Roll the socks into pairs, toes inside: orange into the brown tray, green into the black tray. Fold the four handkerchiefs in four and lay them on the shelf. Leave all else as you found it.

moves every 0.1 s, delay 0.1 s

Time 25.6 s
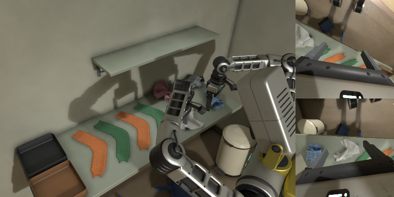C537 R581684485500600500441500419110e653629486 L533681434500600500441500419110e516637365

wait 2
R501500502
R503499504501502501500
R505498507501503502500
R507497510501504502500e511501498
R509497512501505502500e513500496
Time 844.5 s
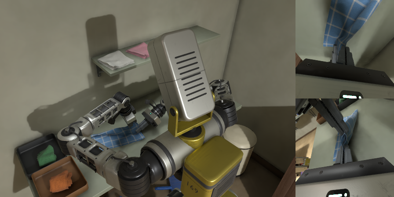C537 R484723475426544449453520586002e593673501 L478714477512595528446482582002e432662401

hold
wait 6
L500500501500500500528
hold
L500500500
hold
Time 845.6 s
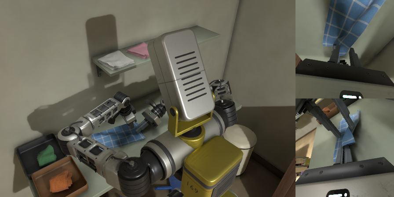C537 R485723475426544449453520586002e593673501 L478714478512595528446482582030e432662402

hold
hold
L499500499502499499500
L497498498505498498500
L493496495508496496500
L489493492511494494500e483502472
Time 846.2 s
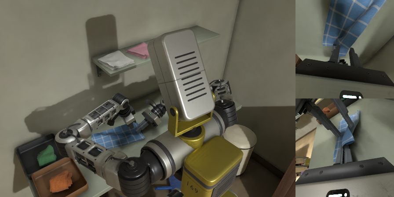C537 R485723475426544449453520586002e593673501 L477713477514592536443478579030e429663397

L485489487512492494500
L481486483512492494500
L479485479512492494500
L478484475511493494500
R499496499502500499500 L478482473510494495500
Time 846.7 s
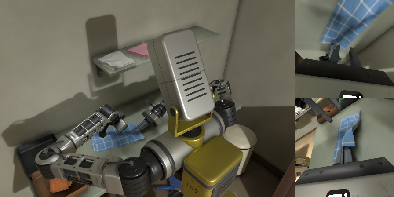C537 R485723475426544449453520586002e593673501 L466705466517580558429469563030e420664372

R498490497505499499500 L479481472509495494500
R497483495508497498500 L480481472509497492500
R495476494512496497500 L481479473509500490500
R493473494515495497500 L482478474508502488500
R493474494516495497500 L483478475507503487500
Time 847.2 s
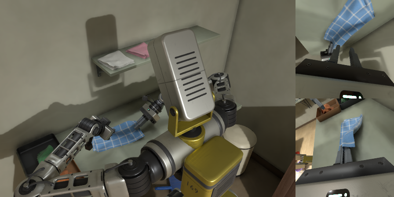C537 R482711472431557455448503585002e589660504 L455692449528563572421472555030e419662342

R494475494516495497500 L484479477507504486500
R494476495516495497500e482460501 L486479479506505485500
R494478496516495496500 L489481481505506485500
R495478496516495496500 L491482484504506485500
R496479497516495497500 L492482486503507485500
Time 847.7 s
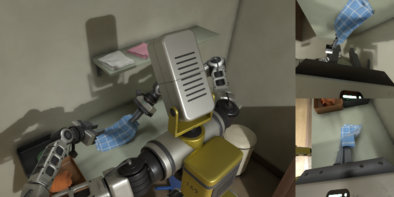C537 R479699470438572468440483578002e580639504 L448682439548546574421487560030e425660326

R496479497516495497500 L494483487503508485500
R497478498515495497500 L496486489503508487500
R499478499515495497500 L497490492502506490500
R500478499516495497500 L498493496502504494500
R501478498516495497500e492472489
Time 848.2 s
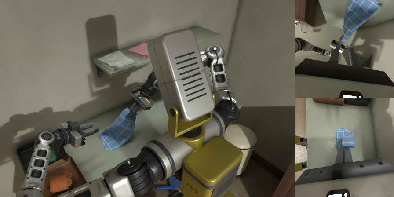C537 R478687469444582486432465564002e575625500 L446676434565531569427500568030e425661325

R502479498516495497500e493473488
R503480498516495497500e494476487
R504479498515495497500
R504478498515495497500
R505478498516495497500
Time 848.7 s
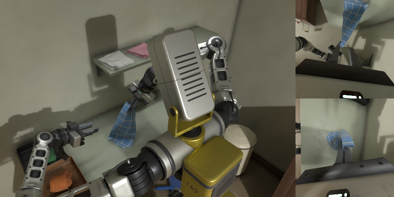C537 R480675468449586506425452544002e572611493 L446675434565531569427500569030e425661325

R505477499516495497500
R506475500516495497500
R508472501515495497500e504480483
R512470505514496497500
R517472510512497497500
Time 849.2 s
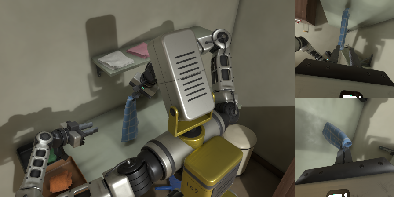C537 R485659469452583529418446520002e575601485 L446675434565531569427499569030e425660325

R521475514509497498500
R522477516507497498500
R520480514506498499500
R516485511504499499500
R510492507502500499500
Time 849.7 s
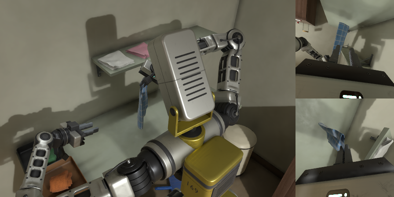C537 R496648477453580536417446511002e588602484 L446675434565531569427500569030e425661325

R503497503
R500499500501500500500
hold
hold
hold
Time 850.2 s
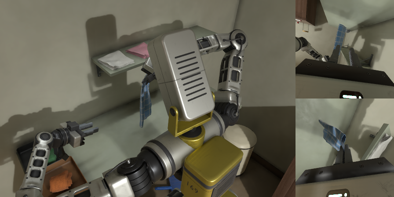C537 R496648477453580537417446510002e589602484 L446676434565531569427500569030e425661325

hold
hold
hold
hold
hold
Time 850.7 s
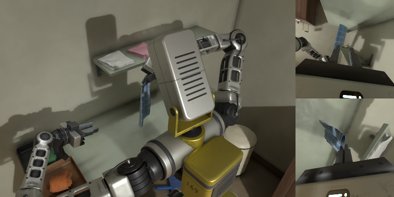C537 R496648477453580537417446510002e589602484 L446676434565531569427500569030e425660325

hold
hold
hold
hold
hold
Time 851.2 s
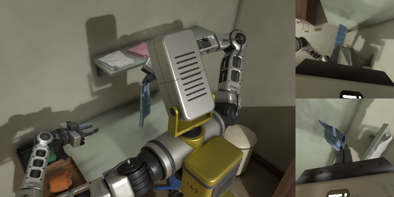C537 R496648477453580537417446510002e589602484 L446676434565531569427500569030e425660325

hold
hold
R505499505500501500500
R512497509500502501500
R519495514500503502500e523509500
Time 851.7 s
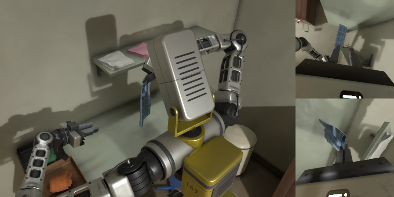C537 R499647479453580538417445511002e592604485 L446676434565531569427500569030e425660325

R523494518501504502500e525515504
R525493519501505501500e523521508
R525493520500505501500
R525493519501505502500e521522505
R525492519501506502500e520522504
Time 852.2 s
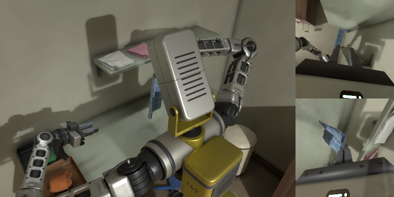C537 R512644489453577543421442518002e605615488 L446675434565531569427500569030e425660325

R525492520501506502500
R524491520501506501500
R524491519502507501500e514517501
R524491520502507502500e513519501
R525491520501507502500
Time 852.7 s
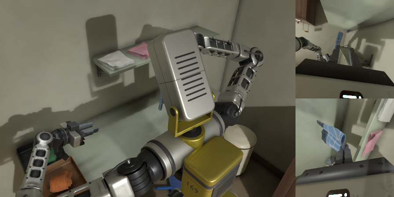C537 R527638502456575550426438527002e615626488 L446676434565531569427500569030e425661325

R525491520501507502500
R524490521502508501500
R523490522501508501500
R523490522501509501500
R523490522502509501500
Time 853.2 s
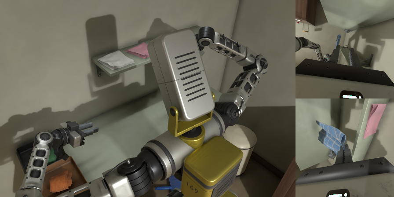C537 R540633514463572558432436536002e620633487 L446675434565531569427500569030e425661325

R521490523502509501500
R520489524501509502500
R519489525502509502500
R515489526503508502500
R504490528503505502500e498495500
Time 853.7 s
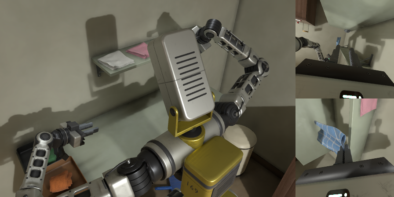C537 R549627527469569565440433544002e622635487 L446675434565531569427500569030e425661325

R492492528504502502500e496492501
R485494527505500503500
R483496527504499503500
R482497527503499503500
R481496526503499502500
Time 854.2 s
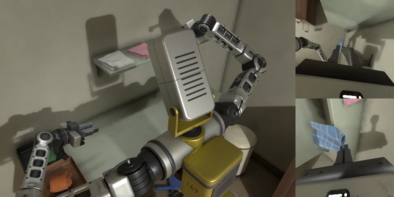C537 R541624543466563570444427539002e617631489 L446676434565531569427500569030e425661325

R481494526503499502500
R481493525
R481491524502499501500e482485505
R481488523502499502500
R483484522502499502500
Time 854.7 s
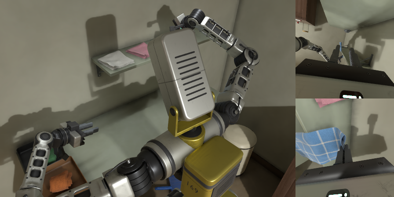C537 R530619557464560571446424536002e607624492 L446675434565531569427499569030e425660325

R484483521502500502500
R485479519503500502500
R486476517503499501500
R488474515
R491473512501500501500
